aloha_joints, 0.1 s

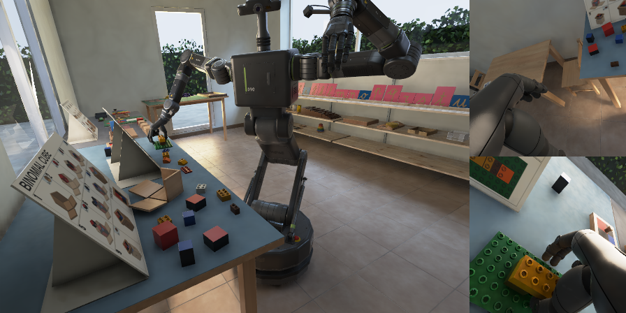R joints 60 121 -114 110 -11 -14 121, 155 -627 764, 3 0 -100, 79 -62 2, 53, tips 15 12 123, 24 80 125, 6 81 125, -10 41 65, -21 39 59. L joints 87 77 -38 123 86 -102 42, 375 341 1128, 0 0 -100, -100 0 0, 96, tips 15 12 123, 21 -106 124, 4 -106 125, -13 -107 122, -28 -104 102. Torso joints 252. Base. Camera 1168 445 1146, -82 -45 -34, -46 88 -6
[1.516, 1.337, -0.668, 2.151, 1.506, -1.775, 0.730, 1.00, 0.015, 0.012, 0.123, 0.021, -0.106, 0.124, 0.004, -0.106, 0.125, -0.013, -0.107, 0.122, -0.028, -0.104, 0.102, 1.046, 2.106, -1.995, 1.928, -0.195, -0.243, 2.109, 0.56, 0.015, 0.012, 0.123, 0.024, 0.080, 0.125, 0.006, 0.081, 0.125, -0.010, 0.041, 0.065, -0.021, 0.039, 0.059, 0.252, 0.000, 0.000, 0.000]

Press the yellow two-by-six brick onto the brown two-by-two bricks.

[1.517, 1.336, -0.668, 2.151, 1.506, -1.777, 0.731, 1.00, 0.015, 0.012, 0.123, 0.021, -0.106, 0.124, 0.004, -0.106, 0.125, -0.013, -0.107, 0.122, -0.028, -0.104, 0.102, 1.058, 2.104, -2.009, 1.926, -0.201, -0.243, 2.111, 0.64, 0.016, 0.002, 0.124, 0.024, 0.078, 0.125, 0.006, 0.079, 0.125, -0.010, 0.041, 0.066, -0.021, 0.039, 0.059, 0.252, 0.000, 0.000, 0.000]
